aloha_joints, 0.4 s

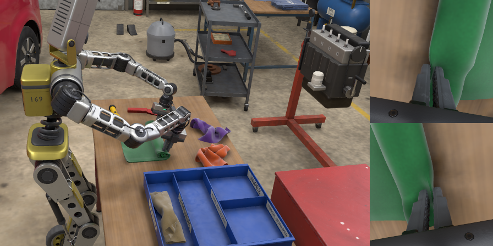R joints 57 7 -58 56 65 -99 -49, 479 -46 28, -28 13 -95, 96 0 -28, 8. L joints 74 29 -95 66 99 -82 -54, 477 164 28, -28 -14 -95, -96 0 28, 6. Torso joints 433. Base. Camera 96 -1705 1130, 24 84 -49, 97 -23 7
[1.294, 0.507, -1.652, 1.152, 1.725, -1.423, -0.944, 0.06, 0.993, 0.128, -1.009, 0.983, 1.133, -1.728, -0.850, 0.07, 0.433, 0.000, 0.000, 0.000]

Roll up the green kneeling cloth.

[1.314, 0.464, -1.667, 1.061, 1.708, -1.365, -0.989, 0.06, 1.032, 0.098, -1.015, 0.881, 1.089, -1.645, -0.920, 0.05, 0.433, 0.000, 0.000, 0.000]
